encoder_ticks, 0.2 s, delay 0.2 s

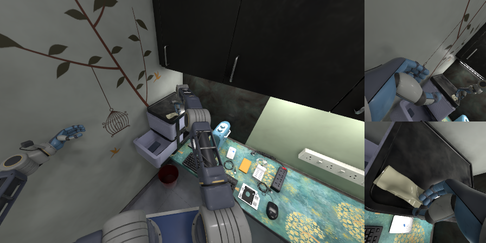R joints 0 66 8 34 -3 60 -12, 912 -77 431, -26 -7 -96, 93 26 -27, 18, tips 13 24 104, 18 55 105, 3 55 105, -11 55 102. L joints 102 90 94 94 -4 43 5, 631 433 573, 32 -95 0, -95 -32 0, 44, tips 12 -11 104, 18 -68 106, 3 -68 105, -11 -68 102. Torso joints 759. Camera 147 -10 999, 75 -10 -65, -13 -99 0
2044,2794,2142,2430,2014,2733,1907,18,13,24,104,18,55,105,3,55,105,-11,55,102,3213,3069,3112,3120,2006,2534,2109,44,12,-11,104,18,-68,106,3,-68,105,-11,-68,102,759

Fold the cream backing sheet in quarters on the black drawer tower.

2046,2756,2154,2478,2019,2702,1888,55,13,6,105,18,74,105,3,72,105,-11,73,102,3213,3069,3112,3120,2006,2534,2109,44,12,-11,104,17,-68,106,3,-68,105,-11,-68,102,759
